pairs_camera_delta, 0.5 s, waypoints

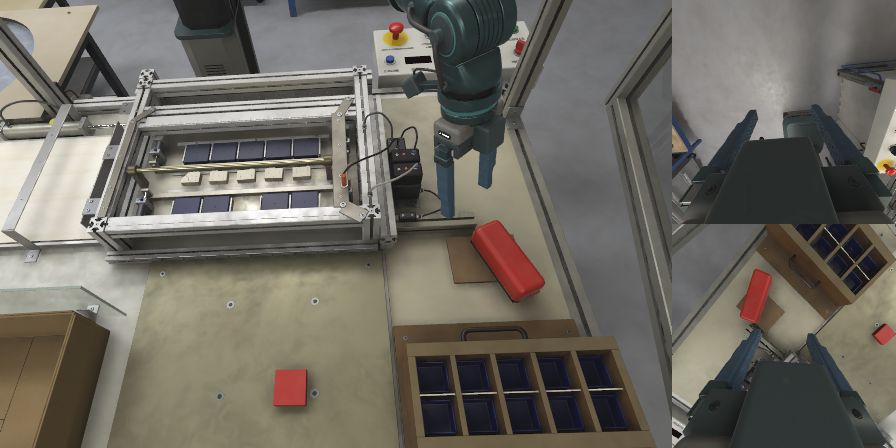R 188 -43 563, 22 67 71, -77 56 -29, 68. L 539 -1001 1125, 5 51 86, 2 86 -51, 80. Camera 704, -5 -51 -86

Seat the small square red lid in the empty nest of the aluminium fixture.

R: position x=-132 y=+111 z=-68 rotation rx=-4.9 ry=+13.6 rz=+17.2 | L: position x=+0 y=+0 z=+0 rotation rx=+0.0 ry=+0.1 rz=+0.0
